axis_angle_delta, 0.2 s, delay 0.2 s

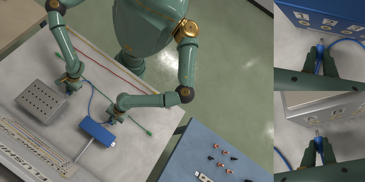R 585 -100 923, 43 1 -90, 0 -100 -1, 15. L 577 199 918, 44 1 -90, -1 -100 -1, 15. Base. Camera 723 237 1921, -37 -3 -93, -56 80 20

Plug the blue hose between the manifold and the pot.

right position: 1.3 0.1 -0.1; rotation: -0.10 0.79 -0.60 0.1; gripper: 0.0
left position: 1.8 -0.3 0.2; rotation: 0.00 0.03 1.00 1.0; gripper: 0.0
